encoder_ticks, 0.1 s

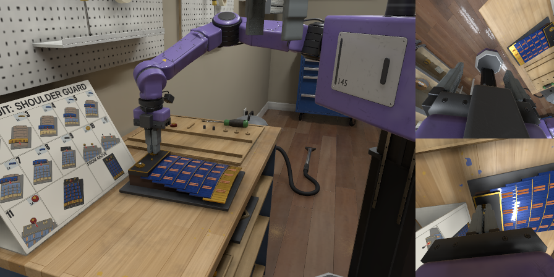R joints 102 44 58 79 80 81 136, 580 -297 77, 0 0 -100, -78 62 0, 8. L joints 165 7 22 84 20 -103 53, 484 157 434, 0 0 -100, 0 -100 0, 94. Torso joints 735. Base. Camera 762 610 462, -34 -87 -36, -93 36 1
3208,2548,2704,2950,2962,2973,3590,8,3931,2132,2300,3005,2274,880,2653,94,735,0,0,2048

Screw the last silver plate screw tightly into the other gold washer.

3202,2549,2713,2948,2956,2979,3815,6,3931,2132,2300,3005,2274,880,2653,94,735,0,0,2048
